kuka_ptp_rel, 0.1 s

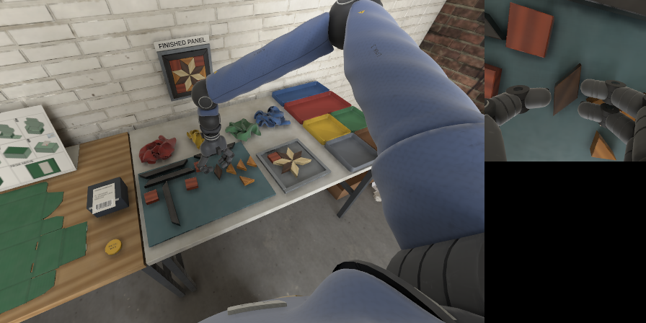R joints 101 26 -122 105 -62 3 -120, 724 -103 844, 0 0 -100, 29 -96 0, 33, tips 0 -29 158, 15 27 160, -15 27 160. Torso joints 723. Camera 133 -29 1537, 63 -21 -74, -31 -95 0

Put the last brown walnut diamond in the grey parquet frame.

PTP_REL {A1 -0.43, A2 -0.13, A3 -0.10, A4 -0.31, A5 0.21, A6 -0.28, A7 -0.15}
GRIP(33.9)
